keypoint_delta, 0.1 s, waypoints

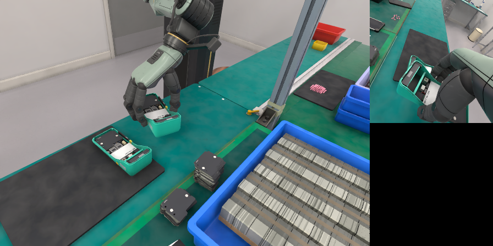R -45 368 473, 9 99 -14, -87 1 -49, 64, tips 19 14 149, 27 97 150, 5 97 150, -17 96 145. Camera 460, 4 64 77, 100 -7 0

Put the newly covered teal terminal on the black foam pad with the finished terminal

R463499464487501492511499505t500530495i500484498m500493499r501496500
